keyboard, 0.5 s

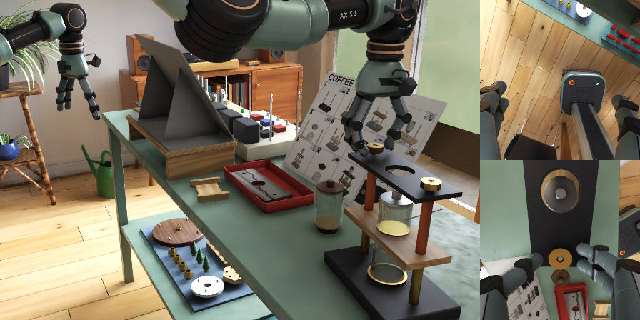R 236 279 812, -1 100 0, -94 -1 -35, 42, tips 0 -30 145, 12 29 147, -12 29 147. L -426 332 1253, 0 100 0, 77 0 -64, 126, tips 0 75 145, 12 -74 147, -12 -74 147. Base. Camera 525, 0 36 93, 100 0 0

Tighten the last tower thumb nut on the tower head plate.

R> d1 q2 x9 thumb 0 3 0 index 0 -5 0 middle 0 -5 0
